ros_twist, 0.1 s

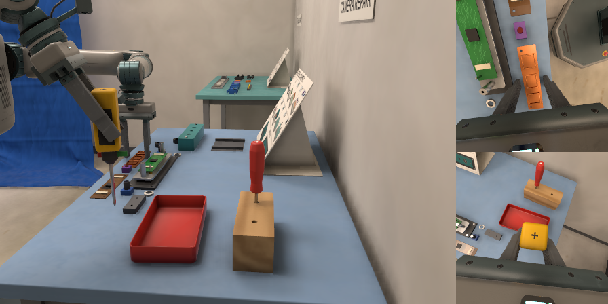R 552 -502 232, 52 4 -86, 8 -100 0, 42. L 510 38 18, 0 0 -100, -98 19 0, 56. Camera 695 -1205 402, 8 95 -30, 100 -9 0

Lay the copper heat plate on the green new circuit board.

right_twist: {linear: {x: 0.000, y: 0.000, z: 0.000}, angular: {x: 0.00, y: 0.00, z: 0.00}}
right_gripper: {position: 0.032}
left_twist: {linear: {x: 0.000, y: 0.000, z: 0.000}, angular: {x: 0.00, y: 0.00, z: 0.00}}
left_gripper: {position: 0.056}
